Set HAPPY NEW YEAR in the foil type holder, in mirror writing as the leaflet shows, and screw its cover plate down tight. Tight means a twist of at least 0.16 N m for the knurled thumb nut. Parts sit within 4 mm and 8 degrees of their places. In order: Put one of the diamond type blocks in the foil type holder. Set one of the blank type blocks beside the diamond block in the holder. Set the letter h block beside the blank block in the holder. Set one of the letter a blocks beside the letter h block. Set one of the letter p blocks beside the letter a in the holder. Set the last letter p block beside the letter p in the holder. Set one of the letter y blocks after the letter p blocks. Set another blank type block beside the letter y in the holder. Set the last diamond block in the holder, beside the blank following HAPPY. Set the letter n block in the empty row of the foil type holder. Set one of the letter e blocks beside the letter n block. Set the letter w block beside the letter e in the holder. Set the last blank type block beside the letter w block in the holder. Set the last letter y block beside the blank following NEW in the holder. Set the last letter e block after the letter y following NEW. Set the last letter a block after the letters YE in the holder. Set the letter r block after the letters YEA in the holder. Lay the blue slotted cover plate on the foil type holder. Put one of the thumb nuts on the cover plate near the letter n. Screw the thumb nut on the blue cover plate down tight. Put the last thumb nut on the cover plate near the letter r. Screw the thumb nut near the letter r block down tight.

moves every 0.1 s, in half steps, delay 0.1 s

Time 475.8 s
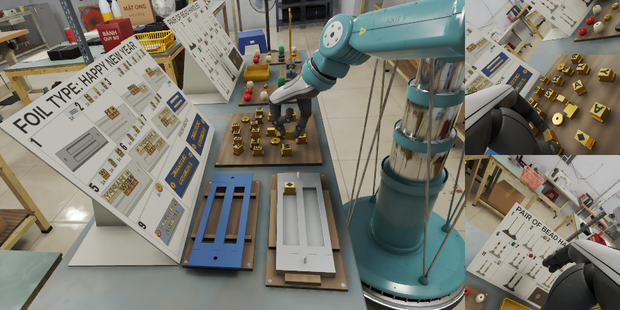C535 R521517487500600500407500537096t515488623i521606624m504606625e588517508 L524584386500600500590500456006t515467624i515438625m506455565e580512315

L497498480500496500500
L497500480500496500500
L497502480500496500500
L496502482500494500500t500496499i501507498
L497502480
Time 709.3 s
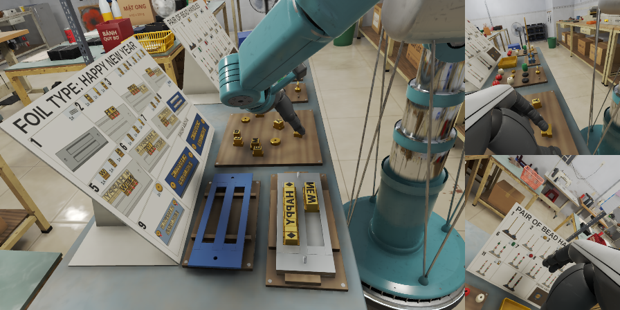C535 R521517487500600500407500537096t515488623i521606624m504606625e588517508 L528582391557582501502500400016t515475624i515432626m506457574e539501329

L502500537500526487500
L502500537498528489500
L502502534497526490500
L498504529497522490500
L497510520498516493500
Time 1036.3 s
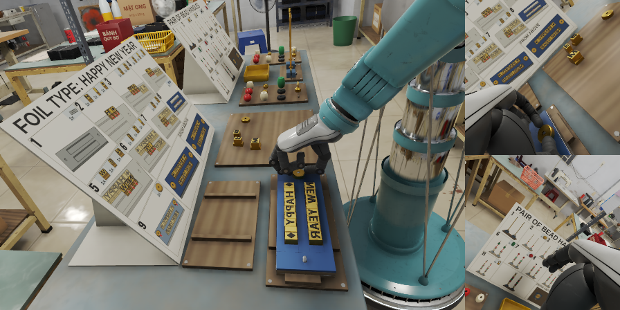C535 R521517487500600500407500537096t515488623i521606624m504606625e588517508 L524593357500600501599500484011t520470607i517434608m507455563e560490307

Lt498508501i499492500m500501504
Lt497509500i499492500m500500506
Lt497507500m500500506
Lm499500506
Li500500499m499501505
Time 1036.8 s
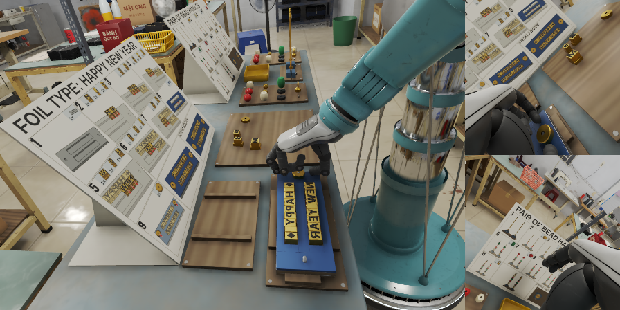C535 R521517487500600500407500537096t515488623i521606624m504606625e588517508 L524593357500600501599500484025t518480607i517425608m507456569e560490307

hold
Lt499500500m500500502
hold
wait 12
L500500500500486500500
L500500500500472500500
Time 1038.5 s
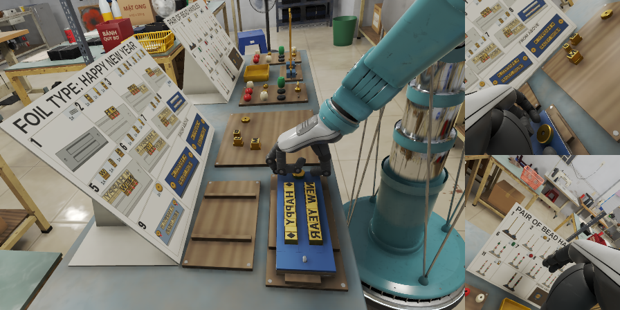C535 R521517487500600500407500537096t515488623i521606624m504606625e588517508 L524593357500600501599500485025t516481607i517425607m506457574e560490307

L500500500498468499500
L500500500498468499500
L500500503500466500500
L502500501500466500500
L502500501500466500500
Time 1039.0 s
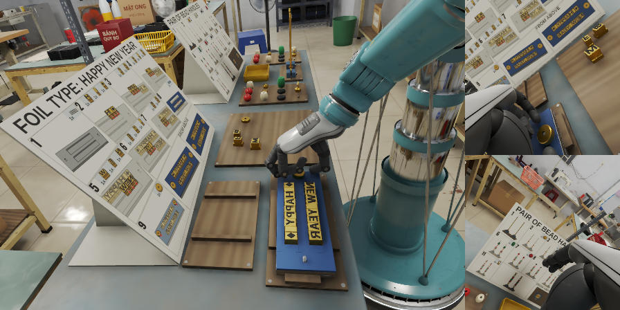C535 R521517487500600500407500537096t515488623i521606624m504606625e588517508 L524593357501600501599499515025t516481607i517425607m506457574e561496309

L501500498499468502500
L501500498499468502500
L502498501500466500500
L502498501500466500500
L502500501500470500500
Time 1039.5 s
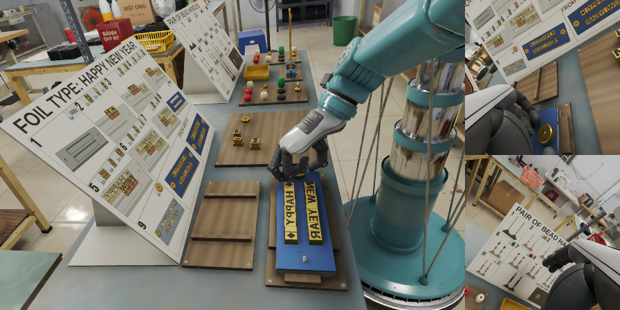C535 R521517487500600500407500537096t515488623i521606624m504606625e588517508 L524592357500600501589500545025t516481607i517425607m506457574e562502312

L501502498498482499500
hold
hold
L500500500500500500500
Lt500498499i500503500
Lt500496499i500505500
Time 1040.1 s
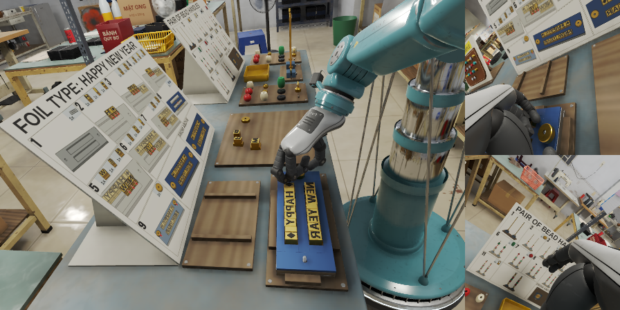C535 R521517487500600500407500537096t515488623i521606624m504606625e588517508 L524593357500600500584500555025t516481607i517425607m506457574e563503313

Lt501496500
Li501505500
Li500505500
L500500500t500497500
Lt500497500i500505501
